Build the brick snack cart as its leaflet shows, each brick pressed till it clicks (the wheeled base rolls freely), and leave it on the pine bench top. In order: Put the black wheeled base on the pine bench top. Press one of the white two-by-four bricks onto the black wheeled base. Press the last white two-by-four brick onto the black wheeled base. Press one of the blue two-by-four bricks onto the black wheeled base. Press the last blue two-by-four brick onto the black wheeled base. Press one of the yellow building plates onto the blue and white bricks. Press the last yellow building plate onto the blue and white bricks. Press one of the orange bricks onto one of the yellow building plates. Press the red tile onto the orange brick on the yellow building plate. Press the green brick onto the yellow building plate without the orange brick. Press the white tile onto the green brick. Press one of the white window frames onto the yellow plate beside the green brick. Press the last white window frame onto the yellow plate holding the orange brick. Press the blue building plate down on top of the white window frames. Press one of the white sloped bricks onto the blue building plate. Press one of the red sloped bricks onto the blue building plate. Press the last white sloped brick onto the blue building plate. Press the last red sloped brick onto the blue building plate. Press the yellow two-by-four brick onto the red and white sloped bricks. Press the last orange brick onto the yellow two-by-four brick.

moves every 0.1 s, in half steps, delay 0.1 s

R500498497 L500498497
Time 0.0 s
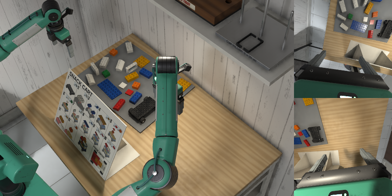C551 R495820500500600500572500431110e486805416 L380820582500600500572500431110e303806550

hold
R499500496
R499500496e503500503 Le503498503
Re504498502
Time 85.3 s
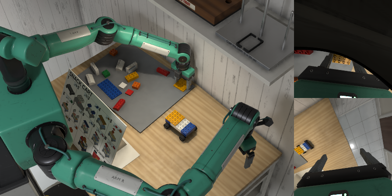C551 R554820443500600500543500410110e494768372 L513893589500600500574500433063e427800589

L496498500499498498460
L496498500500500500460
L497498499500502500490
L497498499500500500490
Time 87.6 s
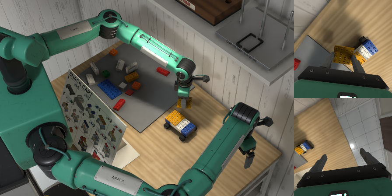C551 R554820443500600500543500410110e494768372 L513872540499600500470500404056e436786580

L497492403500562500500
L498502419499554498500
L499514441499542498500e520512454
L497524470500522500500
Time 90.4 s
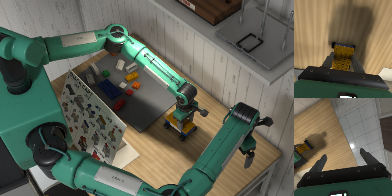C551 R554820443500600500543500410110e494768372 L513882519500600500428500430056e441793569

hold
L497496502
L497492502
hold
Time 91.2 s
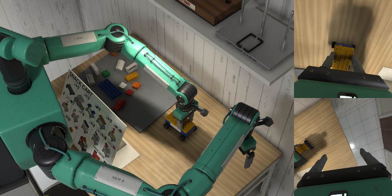C551 R554820443500600500543500410110e494768372 L513881519500600500428500430056e441793569

L499504503
L499502503
hold
hold
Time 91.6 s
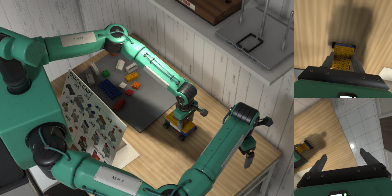C551 R554820443500600500543500410110e494768372 L513882520500600500428500430056e441794569

L497514504500500500507
L498528505
L498538505
L498548505e501526481
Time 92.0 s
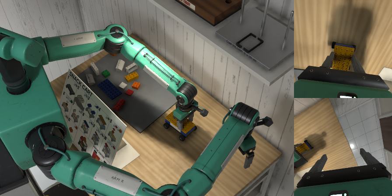C551 R553820443500600500543500410110e494768372 L513882519500600500428500430057e441795568

L497550506
L504502503498500501500
hold
hold
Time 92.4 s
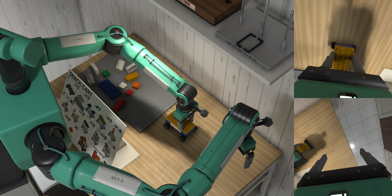C551 R554820443500600500543500410110e494769372 L513883519500600500428500430057e441795568

hold
hold
L496500500500500500490
L496498500500500500514
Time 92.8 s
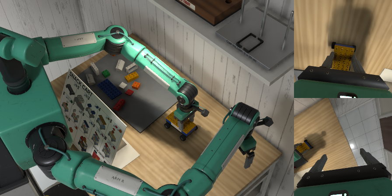C551 R554820443500600500543500410110e494768372 L514883520500600500429500430057e441795568

L496496500500500500507
hold
hold
hold
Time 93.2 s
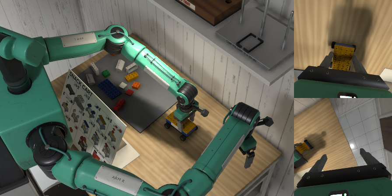C551 R554820444500600500543500410110e494768372 L514883520500600500428500430064e441794569

hold
hold
L498490501
L497482504
L488472516
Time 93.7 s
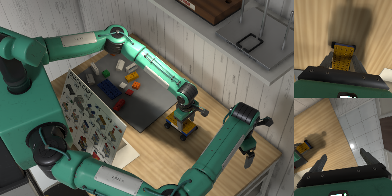C551 R554820443500600500543500410110e494768372 L514882520500600500428500430064e441794569

L478468530500500500478
L463468553e476474557
L449472569498498501500e466472571
L442478585
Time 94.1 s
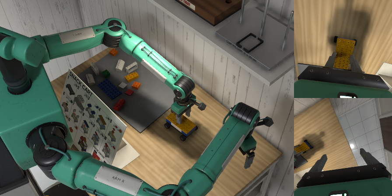C551 R554820443500600500543500410110e494768372 L509876525500600500428500430042e437790577

L440486590500498500500
L437490592500498500500
L433490590e441486571
L435492589501498502500e438482566
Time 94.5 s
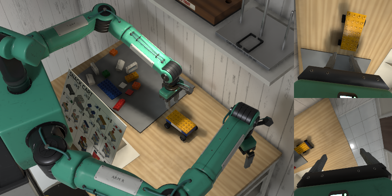C551 R554820444500600500543500410110e494768372 L495873546500600499430500429042e422784599

L437492588e437488560
L439496584500496500500e434490557
L437496585e430490555
L436498586e427494550
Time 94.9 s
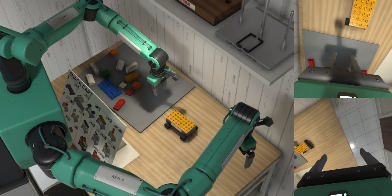C551 R554820443500600500543500410110e494768372 L484872562501600500431500428042e411781609

Re505502509 L437496588500498500500e427496545
L437502588e425496542
L435504589499498503500e423496538
L436500590e424490533
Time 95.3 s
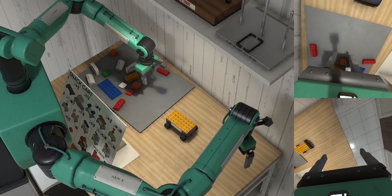C551 R554820443500600500543500410110e494769372 L470872581501600500432500427042e393780620

L431504591500498500500
L431502591500496500500
L433500590
L435500589
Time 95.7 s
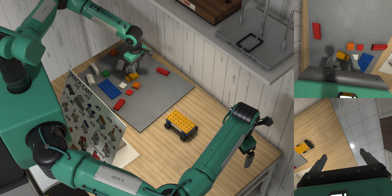C551 R554820444500600500543500410110e494769372 L455873602500600499434499425042e371779628

L437502588503498501500e433494512
L440504586e440496508
L442506585500498500500e444496506
L439510584500498500500
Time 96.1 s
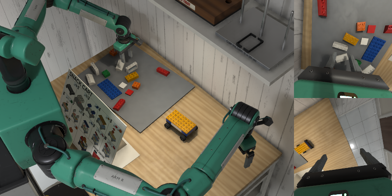C551 R554820444500600500543500410110e494768372 L443873619500600500434500425042e359778629

L440510586500496500500
L439510589
L443512587
L452518570
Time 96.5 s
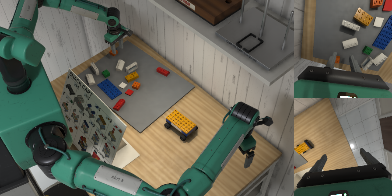C551 R554820444500600500543500410110e494769372 L430876637500600499436499423042e347779630

L465522552502498499500e496502500
L482528526
L496530509
L499526498
